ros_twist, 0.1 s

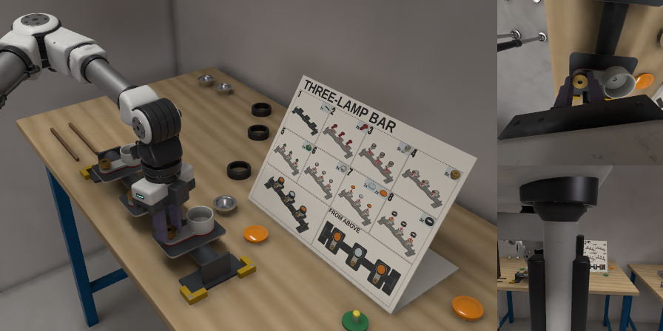R 560 -111 83, -1 -4 -100, 95 30 -2, 26. Base. Camera 232 -810 711, 50 68 -54, 80 -59 -1

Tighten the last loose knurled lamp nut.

twist: {linear: {x: -0.004, y: 0.003, z: 0.000}, angular: {x: -0.01, y: 0.02, z: 0.02}}
gripper: {position: 0.000}
cmd_vel: {linear: {x: 0.000, y: 0.000}, angular: {z: 0.00}}
